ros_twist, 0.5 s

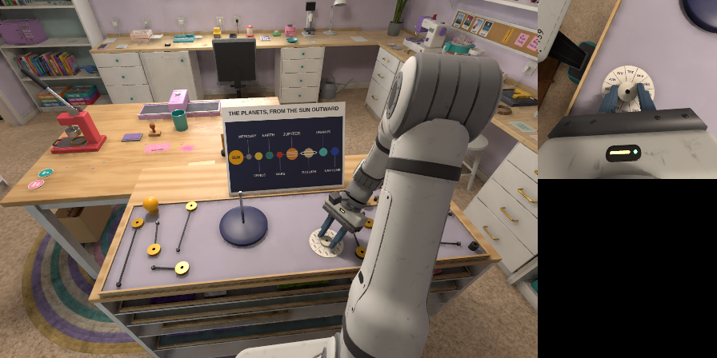R 415 -77 28, -24 44 -86, 88 47 0, 34. Base. Camera 6 141 658, 73 -8 -67, -11 -99 0

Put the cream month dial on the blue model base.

twist: {linear: {x: 0.000, y: 0.000, z: 0.019}, angular: {x: 0.00, y: 0.00, z: 0.00}}
gripper: {position: 0.000}
cmd_vel: {linear: {x: 0.000, y: 0.000}, angular: {z: 0.000}}
